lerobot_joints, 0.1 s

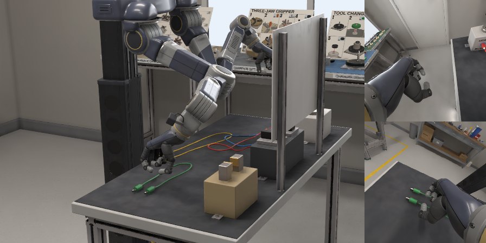R joints 12 65 82 68 -103 -91 119, 268 -587 895, -6 -25 -97, -98 22 0, 10, tips 18 29 106, 17 65 108, 7 43 74, -10 41 66, -21 39 59. L joints -25 43 70 128 -12 -115 -34, 400 305 1002, 8 -25 -97, -95 -31 0, 10, tips 17 -29 107, 18 -65 108, 6 -43 74, -10 -40 66, -21 -39 59. Torso joints 605. Base. Camera 906 -2071 1519, -34 90 -28, 94 34 -3
{"right_j1.pos": 12.0, "right_j2.pos": 64.8, "right_j3.pos": 81.6, "right_j4.pos": 67.7, "right_j5.pos": -103.0, "right_j6.pos": -91.5, "right_j7.pos": 119.4, "right_grip.pos": 11, "right_thumb_x.pos": 17.8, "right_thumb_y.pos": 28.6, "right_thumb_z.pos": 106.5, "right_index_x.pos": 17.5, "right_index_y.pos": 64.7, "right_index_z.pos": 108.0, "right_middle_x.pos": 6.6, "right_middle_y.pos": 43.3, "right_middle_z.pos": 74.3, "right_ring_x.pos": -9.6, "right_ring_y.pos": 40.7, "right_ring_z.pos": 66.1, "right_little_x.pos": -21.1, "right_little_y.pos": 39.4, "right_little_z.pos": 59.4, "left_j1.pos": -25.0, "left_j2.pos": 43.0, "left_j3.pos": 70.2, "left_j4.pos": 127.9, "left_j5.pos": -11.8, "left_j6.pos": -115.0, "left_j7.pos": -34.0, "left_grip.pos": 11, "left_thumb_x.pos": 17.5, "left_thumb_y.pos": -29.0, "left_thumb_z.pos": 106.5, "left_index_x.pos": 17.8, "left_index_y.pos": -65.0, "left_index_z.pos": 107.8, "left_middle_x.pos": 6.5, "left_middle_y.pos": -43.4, "left_middle_z.pos": 73.8, "left_ring_x.pos": -9.6, "left_ring_y.pos": -40.1, "left_ring_z.pos": 65.8, "left_little_x.pos": -21.2, "left_little_y.pos": -39.3, "left_little_z.pos": 59.2, "t1.pos": 604.9, "forward.pos": 0.0, "left.pos": 0.0, "turn_left.pos": 0.0}

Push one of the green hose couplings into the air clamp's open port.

{"right_j1.pos": 16.4, "right_j2.pos": 63.2, "right_j3.pos": 81.4, "right_j4.pos": 62.3, "right_j5.pos": -101.4, "right_j6.pos": -88.9, "right_j7.pos": 121.1, "right_grip.pos": 11, "right_thumb_x.pos": 17.8, "right_thumb_y.pos": 28.6, "right_thumb_z.pos": 106.5, "right_index_x.pos": 17.4, "right_index_y.pos": 64.5, "right_index_z.pos": 108.0, "right_middle_x.pos": 6.6, "right_middle_y.pos": 43.4, "right_middle_z.pos": 74.4, "right_ring_x.pos": -9.7, "right_ring_y.pos": 40.8, "right_ring_z.pos": 66.3, "right_little_x.pos": -20.9, "right_little_y.pos": 39.4, "right_little_z.pos": 59.4, "left_j1.pos": -25.0, "left_j2.pos": 43.0, "left_j3.pos": 70.2, "left_j4.pos": 127.9, "left_j5.pos": -11.8, "left_j6.pos": -115.0, "left_j7.pos": -34.0, "left_grip.pos": 11, "left_thumb_x.pos": 17.6, "left_thumb_y.pos": -29.1, "left_thumb_z.pos": 106.5, "left_index_x.pos": 17.7, "left_index_y.pos": -65.0, "left_index_z.pos": 107.9, "left_middle_x.pos": 6.5, "left_middle_y.pos": -43.6, "left_middle_z.pos": 73.7, "left_ring_x.pos": -9.7, "left_ring_y.pos": -40.1, "left_ring_z.pos": 65.1, "left_little_x.pos": -21.3, "left_little_y.pos": -39.5, "left_little_z.pos": 58.6, "t1.pos": 604.9, "forward.pos": 0.1, "left.pos": 0.0, "turn_left.pos": 0.0}
